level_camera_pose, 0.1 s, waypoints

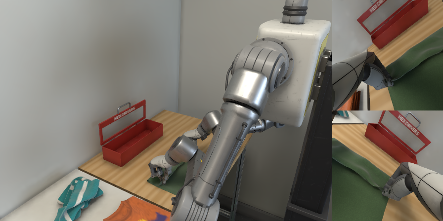R 115 743 1100, 0 100 0, -84 0 54, 0, tips 17 40 135, 19 53 135, 7 48 67, -11 47 60. L -13 744 910, 0 100 0, 84 0 -54, 0, tips 16 -37 136, 19 -50 134, 7 -49 67, -11 -46 60. Base. Camera 1570, 0 42 91, 100 -1 0
R529686525500600500416500554000t500500500i500500500m500500500r500500500 L497686478500600500584500446000t500500500i500500500m500500500r500500500 B500500500

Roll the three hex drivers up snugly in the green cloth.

Rt505538481i506466479r500499500 L497686478500600501584500446000t506458480i507532479r500501500 B501500500
